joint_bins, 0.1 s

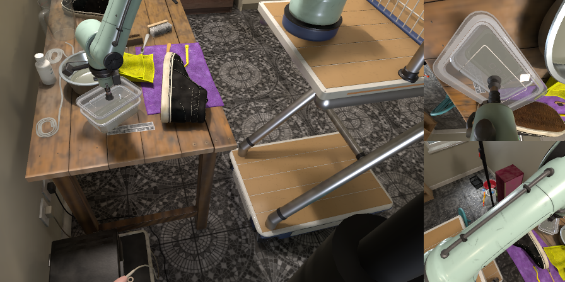R joints -2 66 10 85 -18 30 14, 887 -34 82, 0 0 -100, 13 -99 0, 0. Camera 805 705 730, -21 -61 -77, -97 25 7

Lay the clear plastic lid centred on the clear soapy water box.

128 128 128 128 128 128 128 0
